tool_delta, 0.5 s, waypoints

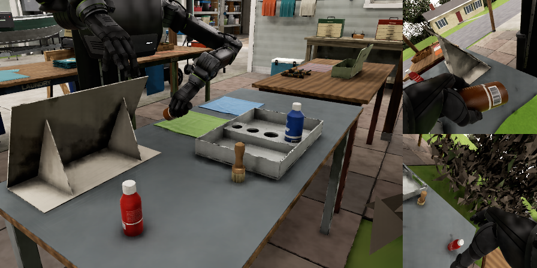R -180 120 679, 0 100 0, 82 0 -58, 81, tips 13 -10 103, 18 89 104, 3 89 105, -11 90 102, -24 88 86. L -82 347 1087, -16 96 21, 71 -3 70, 40, tips 13 -15 105, 18 -69 105, 3 -66 105, -10 -62 102, -23 -61 92. Base. Camera 1260, 0 37 93, 100 0 0

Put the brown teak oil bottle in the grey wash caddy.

R500500500500500500500 L440580434499429485485t504458482i498529493m501513497r500503499l502500500 B500500500
